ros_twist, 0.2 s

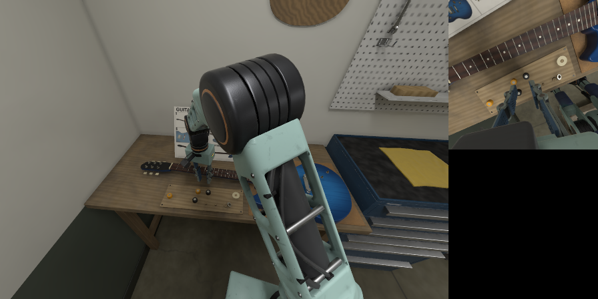R 400 355 126, 0 0 -100, -3 -100 0, 33. Base. Head 15 42. Camera 1 156 687, 72 19 -67, 26 -97 0

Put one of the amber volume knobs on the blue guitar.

twist: {linear: {x: -0.022, y: 0.116, z: -0.055}, angular: {x: 0.02, y: -0.03, z: 0.38}}
gripper: {position: 0.033}
cmd_vel: {linear: {x: 0.000, y: 0.000}, angular: {z: 0.00}}
head: {pan: 0.00, tilt: 0.00}
